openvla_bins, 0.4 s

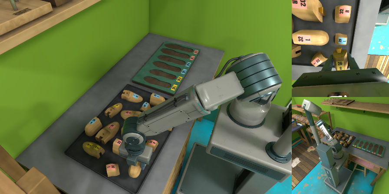R -36 260 775, 0 70 71, 95 23 -23, 44. Base. Camera 802, 0 -71 -71

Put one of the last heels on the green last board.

151 63 171 127 95 95 93 128 128 128
